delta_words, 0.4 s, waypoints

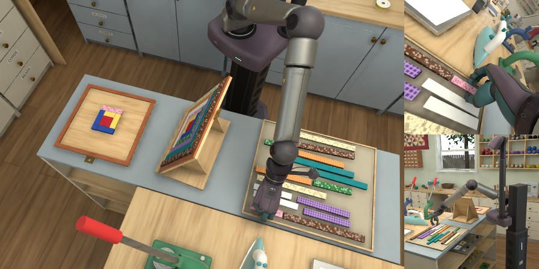R 225 984 230, 0 100 0, -29 0 -96, 27, tips 15 26 125, 24 68 125, 6 68 125, -10 40 66, -21 39 60. Base. Camera 1894, 1 89 45, 100 -1 0

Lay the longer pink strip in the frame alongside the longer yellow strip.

R left 1 down 4 near 2 close 1t500500500r500500500l500500500 B500500500
